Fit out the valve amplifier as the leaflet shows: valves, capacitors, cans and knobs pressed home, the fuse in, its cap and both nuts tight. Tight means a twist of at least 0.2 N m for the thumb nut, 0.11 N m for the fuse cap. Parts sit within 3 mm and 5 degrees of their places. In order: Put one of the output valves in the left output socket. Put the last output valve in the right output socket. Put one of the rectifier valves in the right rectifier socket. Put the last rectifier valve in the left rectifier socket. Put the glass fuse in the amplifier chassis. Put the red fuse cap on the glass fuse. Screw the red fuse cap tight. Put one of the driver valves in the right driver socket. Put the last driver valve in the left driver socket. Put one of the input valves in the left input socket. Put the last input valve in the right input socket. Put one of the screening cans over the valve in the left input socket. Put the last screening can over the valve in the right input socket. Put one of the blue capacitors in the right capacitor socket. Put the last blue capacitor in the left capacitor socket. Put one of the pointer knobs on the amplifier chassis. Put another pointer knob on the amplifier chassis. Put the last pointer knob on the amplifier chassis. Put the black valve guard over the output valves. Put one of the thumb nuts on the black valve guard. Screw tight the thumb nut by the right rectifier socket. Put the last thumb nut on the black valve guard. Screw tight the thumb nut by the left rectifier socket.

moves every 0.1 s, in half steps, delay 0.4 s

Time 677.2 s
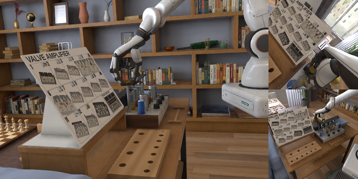C511 R488541535497600497400497493036t521538676i534595678m509595678r486557594l470556585e609423524

R500498500499426499500
R501498501499420499500
R500500503497418497500
R501500501497426497500
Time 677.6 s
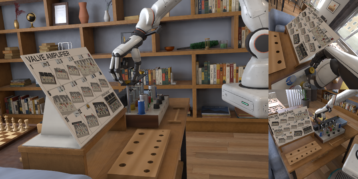C511 R489541535499600496410497457036t521538676i534595678m509595678r486557594l470556585e603425528

R501500501497442497500
R501498501498464496500
R503500500498484496500
R503500500
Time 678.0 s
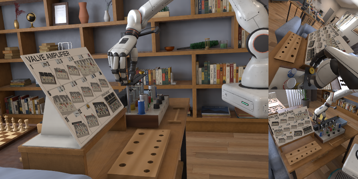C511 R490541535500600497450497414036t521538676i534595678m509595678r486557594l470556585e590431535

hold
hold
R503498500t500504500i500494500m500496500
hold
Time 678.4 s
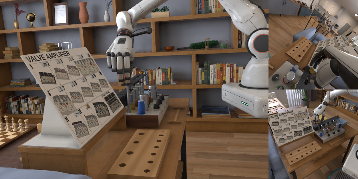C511 R491541535501600496478497403036t521538676i534595678m509595678r486557594l470556585e581437537

Rt500504500i500494500m500496500
Rt500503500i500494500m500496500
Rt500503500i500494499m500496500
Rt500503500i500494499m500495500
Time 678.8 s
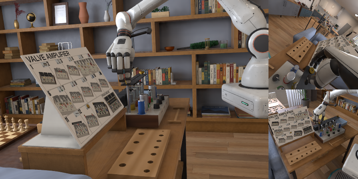C511 R491541535502600496478496402036t521538676i534595678m509595678r486557594l470556585e581437538

Rt500504500i500499500m500495500
Rt500499500m500495500
Rt500504499i499497499m500499499
Rt501515496i498491497m499494497r500500496l501500497
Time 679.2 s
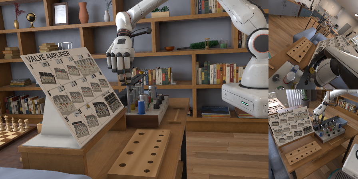C511 R491541535503600496478496402023t522543676i534586678m509589678r486557594l470556585e581437538

Rt502525493i498487496m499490495
Rt502523493r500500496l501501496
Rt502523493i498487496m500489496r500500496l501501496
Rt502523492m500488495r500500496
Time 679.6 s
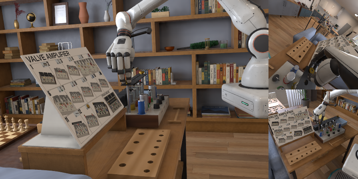C511 R491541535503600496478496402019t522544676i534585678m509585678r486557594l470556585e581437538

Rt502524492i497486495r500501496l500501497
Rm499488495r500501496l500501497
hold
Rr499501496l500501497
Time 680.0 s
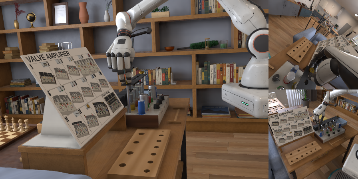C511 R491541535503600496478496403016t521547676i534584678m509585678r486557588l470557579e581437538

R503498500500504500500
R503498500500516500500r499501497l500501497
R503498500500532500500
R503498500501548501500t503526491r500502498
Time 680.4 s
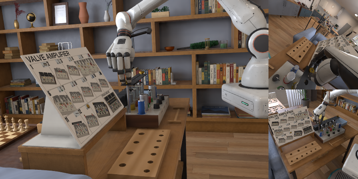C511 R491541535503600496478496403016t521546676i534584678m509584678r486558584l470558576e581437538

R503498500501558501500t504528490i497485495m499487494
R503498500501562501500r500502499
R501498499501564501500
R501498499501564501500i497484494
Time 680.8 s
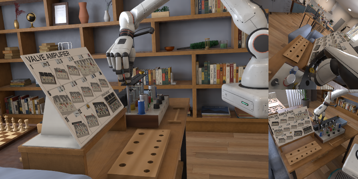C511 R491541535503600495461497408016t521546676i534583678m509584678r486559580l469559573e584435537

R501498499502560504500
R503498500502556504500
R501498499501550501500
R501498499501544501500
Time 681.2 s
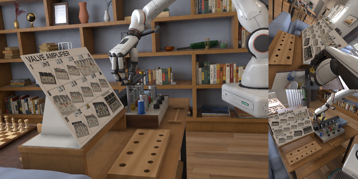C511 R489541535501600495423498436016t521547676i534583678m508584677r486561579l469559572e595429532

R501498499503540500500
R503500500503534500500
R503500500501528501500
R503500500501524501500
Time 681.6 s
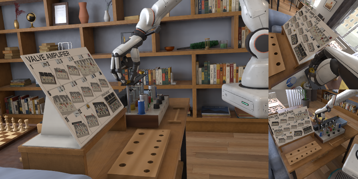C511 R488541535499600494405497468016t521546676i534583678m508584677r486561579l469559572e604425527

R501500499503522500500
R501500499503522500500
R503500500503520500500
R503500500500518500500
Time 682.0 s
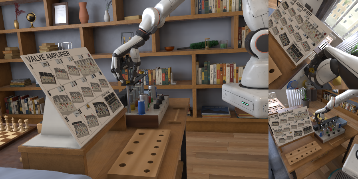C511 R488541535497600495400497497016t521547676i534583678m508584677r486561579l469559572e608423524

R503500500500518500500
R503500500501518499500
R503500500501520499500
R503500500501520499500
